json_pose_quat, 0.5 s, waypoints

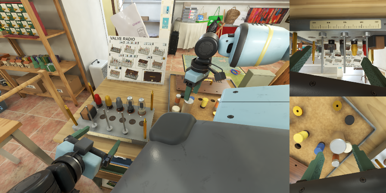R 233 -531 985, 0 0 -100, 22 98 0, 62. L 411 -170 955, 33 -83 -45, 94 26 20, 110. Base. Head -55 40. Camera 162 -70 1321, 44 -63 -64, -82 -57 0
{"right": {"position": [0.233, -0.531, 0.985], "rotation": [0.001, 0.111, 0.994, 0.002], "gripper": 0.062}, "left": {"position": [0.411, -0.170, 0.955], "rotation": [0.464, 0.557, 0.645, -0.243], "gripper": 0.110}, "base": [0.000, 0.000, 0.000], "head": [-0.960, 0.697]}

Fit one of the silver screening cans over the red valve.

{"right": {"position": [0.234, -0.531, 0.929]}, "left": {"position": [0.411, -0.170, 0.954]}, "head": [-0.958, 0.697]}
